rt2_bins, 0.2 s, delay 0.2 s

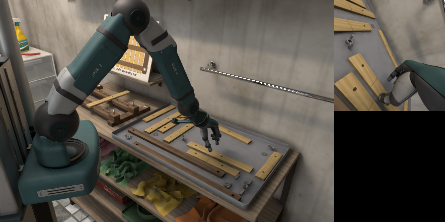R 585 132 51, 20 -26 -95, 79 61 0, 24, tips 15 20 124, 15 74 125, 6 44 74. Base. Camera 202 -667 650, 21 86 -46, 97 -23 0

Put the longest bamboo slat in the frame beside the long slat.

0 127 128 118 128 128 128 191 128 128 128 128 128 128 128 128 128 128 128 128
